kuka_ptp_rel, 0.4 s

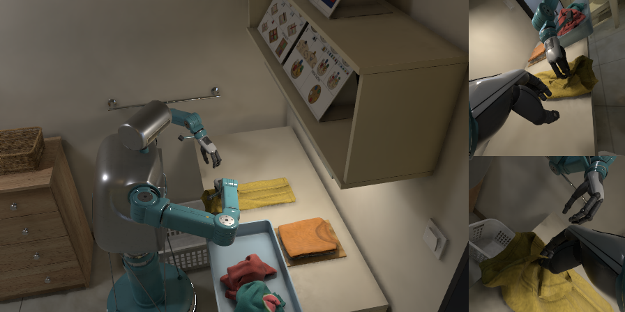R joints 90 27 -95 109 90 -36 -19, 407 59 37, -2 21 -98, -7 98 21, 1, tips 16 41 123, 21 56 125, 4 58 125. L joints 42 73 -24 143 80 -64 8, 393 204 119, 5 -7 -100, -62 78 -9, 36, tips 14 -21 124, 21 -72 125, 4 -72 125. Torso joints 208. Base. Camera 250 -1426 1378, 13 79 -60, 98 -18 -3

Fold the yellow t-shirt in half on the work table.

R: PTP_REL {A1 1.66, A2 0.19, A3 0.69, A4 1.71, A5 -1.27, A6 -0.66, A7 4.04}
R: GRIP(20.9)
R: SET_thumb({thumb_x -0.7, thumb_y -7.0, thumb_z 0.9})
R: SET_index({index_x 0.5, index_y 6.1, index_z 0.8})
R: SET_middle({middle_x 0.0, middle_y 3.8, middle_z 0.5})
L: GRIP(36.1)
